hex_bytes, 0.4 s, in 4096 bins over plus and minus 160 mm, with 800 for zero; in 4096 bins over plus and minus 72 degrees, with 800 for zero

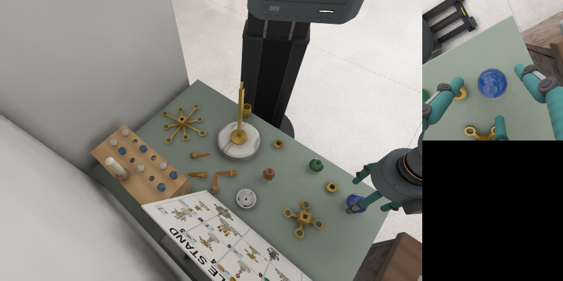R 358 643 175, 0 100 0, 89 0 -45, 88. Base. Camera 706, -6 86 50, 100 7 0

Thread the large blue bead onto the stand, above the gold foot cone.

7FB7F98E080080080050A800800800
